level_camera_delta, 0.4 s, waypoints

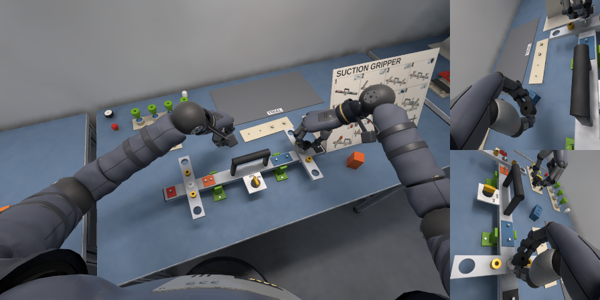R 264 564 392, 0 100 0, -98 0 20, 19, tips 15 28 124, 24 63 125, 7 62 125, -10 43 56, -22 41 51. L -7 547 393, 0 100 1, -57 1 -82, 19, tips 14 -30 124, 23 -65 125, 6 -64 125, -10 -42 56, -22 -41 52. Base. Head 6 57. Camera 690, 0 84 55, 100 0 0

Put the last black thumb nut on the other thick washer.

R500500500500500500485t502514496i498490497m500496498r500500500l501500500 L431485410499512500486t502481494i498511497m500509497r499499499l500499499 B500500500 E500500
